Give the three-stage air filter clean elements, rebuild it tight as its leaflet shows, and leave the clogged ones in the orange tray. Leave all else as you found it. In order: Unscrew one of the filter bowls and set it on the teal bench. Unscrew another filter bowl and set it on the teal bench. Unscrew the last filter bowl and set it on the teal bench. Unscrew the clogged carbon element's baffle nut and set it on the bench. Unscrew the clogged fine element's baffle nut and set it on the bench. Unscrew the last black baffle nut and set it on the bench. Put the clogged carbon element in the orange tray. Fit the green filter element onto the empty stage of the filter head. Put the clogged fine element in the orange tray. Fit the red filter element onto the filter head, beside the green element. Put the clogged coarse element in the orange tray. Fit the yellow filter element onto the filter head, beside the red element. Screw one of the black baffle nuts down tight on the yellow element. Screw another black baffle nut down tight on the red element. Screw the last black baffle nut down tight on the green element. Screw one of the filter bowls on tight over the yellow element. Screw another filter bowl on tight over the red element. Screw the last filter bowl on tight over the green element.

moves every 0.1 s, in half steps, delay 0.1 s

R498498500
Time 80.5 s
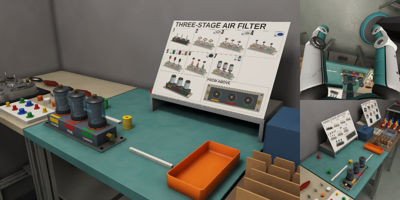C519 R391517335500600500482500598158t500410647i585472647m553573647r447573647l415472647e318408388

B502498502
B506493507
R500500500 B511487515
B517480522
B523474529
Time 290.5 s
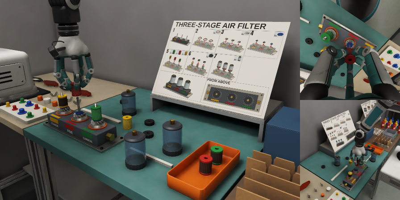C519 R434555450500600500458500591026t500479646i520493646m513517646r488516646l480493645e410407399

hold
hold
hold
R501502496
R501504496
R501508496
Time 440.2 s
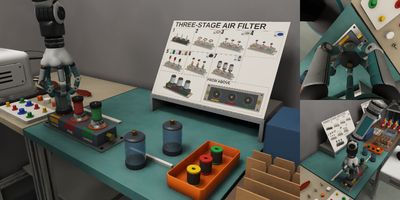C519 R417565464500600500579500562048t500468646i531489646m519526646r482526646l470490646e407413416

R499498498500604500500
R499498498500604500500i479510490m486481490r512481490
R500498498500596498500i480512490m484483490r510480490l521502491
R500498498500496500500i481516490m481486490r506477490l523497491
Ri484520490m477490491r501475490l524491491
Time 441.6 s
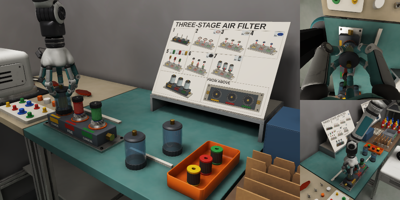C519 R417565465500600499600500501047t500467646i528490645m519523646r481526646l467492646e407413416

hold
hold
Ri486512492m484489491l528495488
R499498496t500510496i491506495m491493495r506486494l517501494
R498498491502500500500t500502499i498501499m498499499r501497499l503500499
Rt500499500i501500500m500501500r500501500l500499500
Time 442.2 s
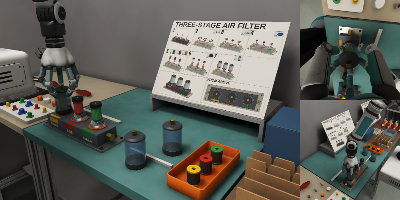C519 R417565465500600499600500502048t500467646i529491645m518524646r481527646l466492646e407414416

R498498491500498500500l500499500
R500498492500496500500t500499500m499500500r499500500l499499500
Rt500499500i500500499m499500500l499499500
Rt500496500i502499500m501502500r497502500l496498500
Rm501502499l498499500
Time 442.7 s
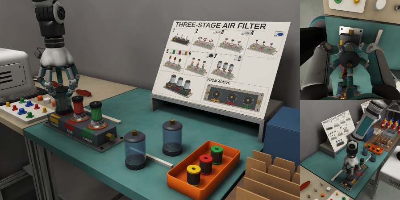C519 R417565464500600500600500504053t500465646i532491646m520526647r480528647l465491647e407413416

Rt500498500i501499500m500502499
Rt500501500
R499496498t500501500i501499499
R499466498t500496500i506497500m504505501r497504500l497498500
R501430496t500492500i509496501m506508501r495507500l493496500
R515424489500490500500t500489500i511496501m507510500r494508500l491495500
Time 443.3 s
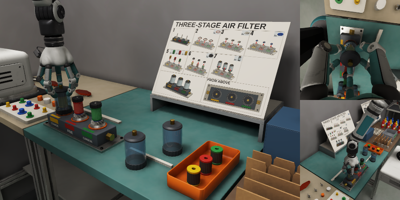C519 R417562464500600500600500504059t500462646i535489645m521529646r477531647l462490647e406412413

R531440481500476500500m505508500r496506500
R562462466500464500500
R590478452500454500500
R605492441500450500500
R610504436499450498500i501500500
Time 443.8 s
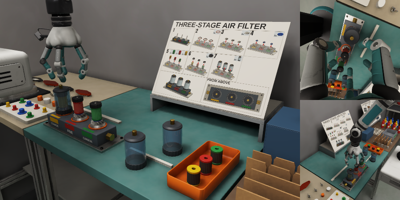C519 R430548457499600500595501530081t500451646i545485646m528539646r472539647l454485647e407406397

R610510436499450498500
R612512438499450498500
R612516437499450498500
R612516437499450498500
R612516437500450498500
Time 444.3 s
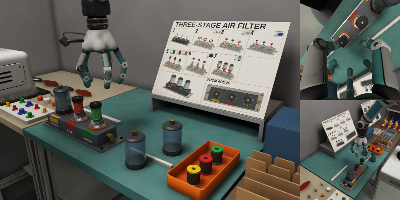C519 R460551441499600500571500570082t500451646i546485646m528540646r471539647l453485647e418408396

R610516436500450498500
R610520436499450498500
R610522438499450498500
R605528441499448498500
R598534443499450498500
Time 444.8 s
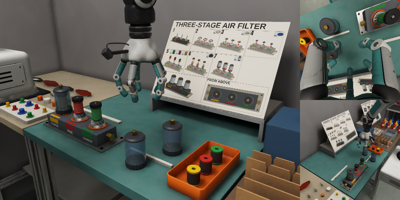C519 R490556425499600501531500595082t500451646i546485646m528540646r471539647l453485647e435413395

R574538456499456498500
R546538472499466498500
R522526487499480498500
R505510495500492498500
hold
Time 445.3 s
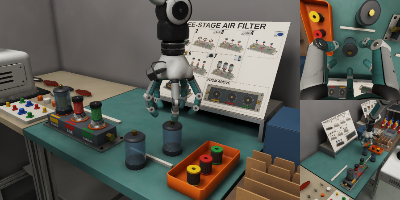C519 R508565415499600500496500600082t500451646i546485646m528540646r471539647l453485647e450422394

R498498500
hold
hold
hold
R498498501
hold
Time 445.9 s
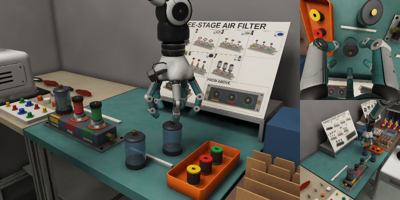C519 R508565415500600500495500600082t500451646i546485646m528540646r471539647l453485647e450422394

hold
hold
R499524498t500502500i498501500m499498500r502498500l503501500
R497548497t500506500i494502500m497495500r504495500l506502500
R499554498t500509500i491503500m495492500r506492500l509503500
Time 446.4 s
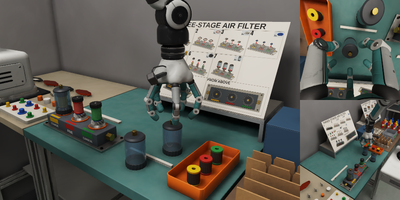C519 R508569415500600500495500600080t500452646i545486646m528539646r472538647l455485647e451423394

R499546498t500511500i489503500m493491500r506491500l510503500
R497528497t500511500i489503500m493491500r507491500l511503500
R496512499t500511500i489503500m493491500r506491500l511503500
Rt500502500i496501499m498496499r503496499l505502499
R498500500t500507497i490503496m494491496r507490495l510504496
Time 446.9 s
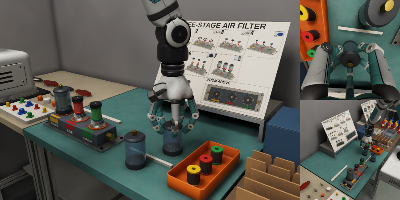C519 R508578415500600500495500600051t500467647i532490647m520527647r480527647l468489647e457429397

Rt500513494i482506491m489485491r512484491l518506491
Rt500516493i479507490m487483490r513482490l521507490
hold
Rt500514494
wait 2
R499492498
R498480500500496500500
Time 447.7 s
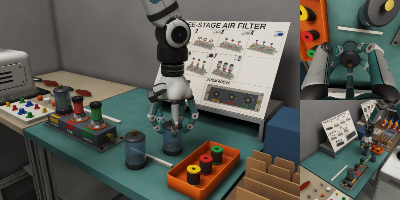C519 R508578415500600500495500600048t500468646i530490646m519526645r481526646l469490646e457429397

R493450502500478500500
R484422506500458500500
R461404515500436500500
R440400527500422500500
R419412538500416500500
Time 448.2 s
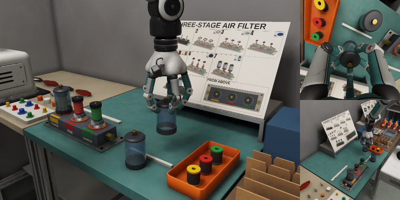C519 R502560418500600500458500591048t500468646i530490645m519526645r481526646l469490646e446419394

R405430545500414500500
R395446551500414502500l521505490
R391458552500416502500m489485492l522502490
R389466551500416502500
R386472553500414502500
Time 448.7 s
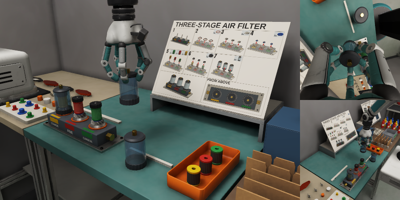C519 R474544431501600500405501532047t500467646i530491645m518525645r483526646l469491646e420407390

R386476555501414502500t500515493r510482490
R386480553501416502500
R391490552501416502500
R398500549501418502500
R423518537500430502500
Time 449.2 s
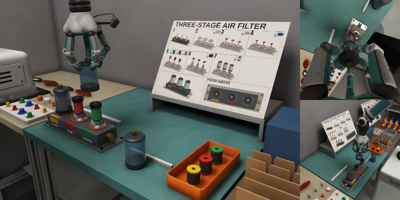C519 R444539445501600500412501453047t500467646i530491645m518525645r482526646l469490646e405404385

R454532522500446502500
R479532509501470502500i480504491m490486493r509482491l522503490
R496522501
R500510498
R500502498501500502500
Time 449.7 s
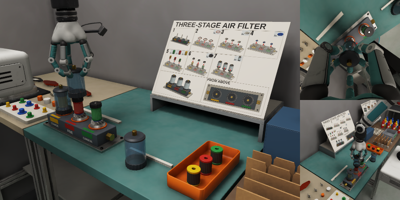C519 R434545450501600499432500427047t500467646i530490645m518525645r482525646l469490646e406405390

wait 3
Rt500516493i480504491r509482491l523503489
R501500496
R503498495
Rm491487494l523503490
hold
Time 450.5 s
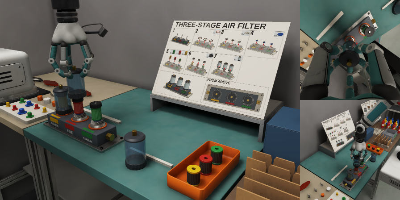C519 R434546449500600500432500427047t500466646i530490645m518525645r482525646l469489646e406405391

R500500498
hold
R500502498
R499506496
R499518496
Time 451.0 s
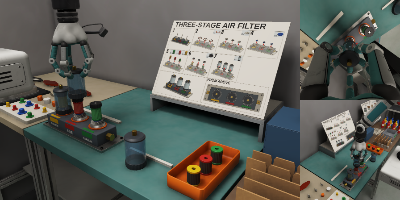C519 R435546450500600500432500427047t500466646i530490645m518525645r482525646l469489646e406405391

R499532498i480503491m492488494r508483492
R500544498
R500548498
R501544496
R501536496
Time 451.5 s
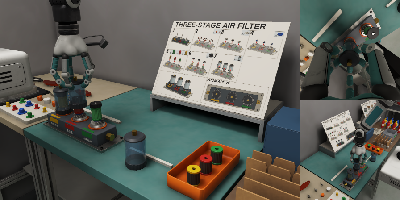C519 R434556449500600500432499427047t500466646i530490645m518525645r482525646l469489646e410407400

R501526496
R500516498
R500508498
R500502498
hold
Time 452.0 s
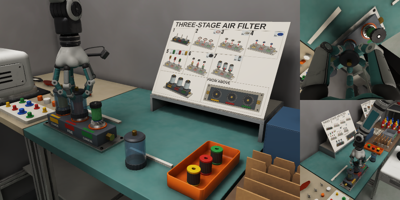C519 R434563449500600500432500427047t500466646i530490645m518525645r482525646l469489646e414410406

Ri480502491m493489495l523502489
hold
R501500496
R501502496500504500500
R501504496500514500500
R500504498500526500500
R500500498500550498500
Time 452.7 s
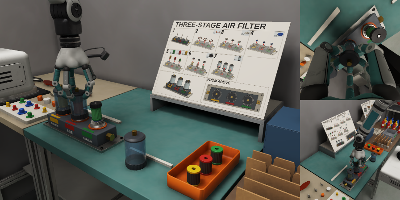C519 R434563449500600500429500430047t500466646i530490645m518525645r482525646l469489646e414410407

R500500498500580500500
R500500498500598500500
R502500499500602500500
R502500499500604500500
R502500499500604500500t500517492i480502491r507483492
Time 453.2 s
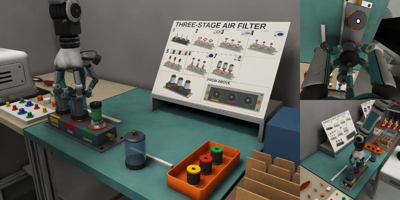C519 R434564449500600500400500496047t500467646i530490645m518525645r482525646l469489646e414410407

R502500499500604500500
R502500499500604500500
R502500499500604500500
R502500499500604500500
R503500497500604500500t500517493m493490496l524501490
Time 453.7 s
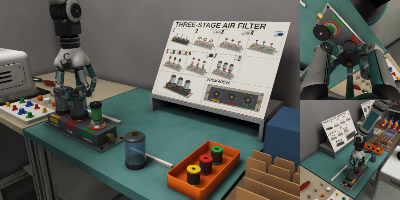C519 R434564450500600500442500581047t500467646i530490645m518525645r482525646l469489645e414410407

R503500497500604500500
R503500497500604500500
R503500497500604500500
R501500496500604500500
R501500496500604500500
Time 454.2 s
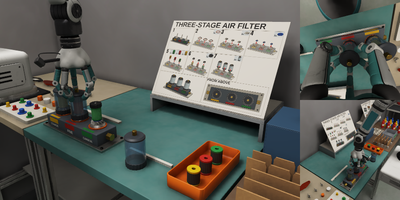C519 R434564450500600500536500593047t500467646i530490645m518525645r482525646l469489646e414411408

R501500496500604500500
R501500496500604500500
R501500496500604500500
R501500496500604500500
R501500496500604500500
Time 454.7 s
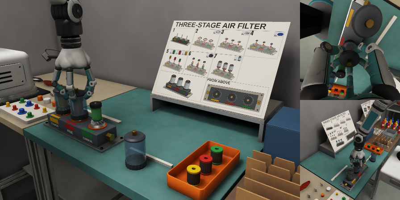C519 R435564450500600499598500521047t500467646i530490645m518525645r482525646l469489646e414411408

R501500496500604498500i479501491m494490496r506483493
R499500496500604498500
R499500496502602500500
R499500496502602500500
R499500498500604500500
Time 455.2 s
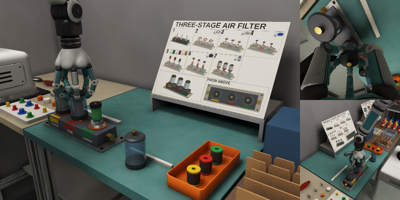C519 R435564449500600500572500430047t500467646i530489645m518525645r481525646l469489646e414411408

R499500498500604500500
R499500498500604500500
R500500498500580500500
R500500498500538500500
hold
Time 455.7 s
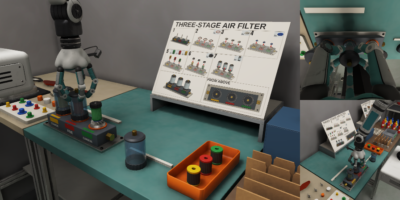C519 R435564449500600500488500401047t500466646i530489645m518525645r481525646l469489646e414411408

hold
Rt500513495i485502494m496493497r505488495l518502493
R500500500500496500500t500505498i495500498m499498499r502496498l507500498
R500500500500494500500t500499500i500499500m501500500r499500500l500500501
R500500500500494500500i500499500l499500500
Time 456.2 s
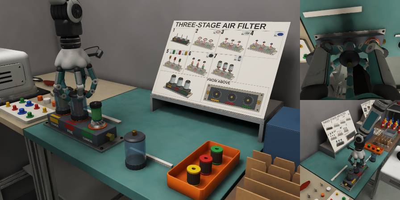C519 R434564449500600500486500401049t500466646i531490646m518526646r481526646l468489646e414411408

R500500500500494500500t500499500i500499500m501500500r499500500l499499500
R500500500500486498500t500499500i500499500m501500500r499500500
R500500500500452500500t500498500i501499500m501501500r499501500l498499500
R500500498500416500500i501498500m501501500r499501500
R502500499502400500500t500499500
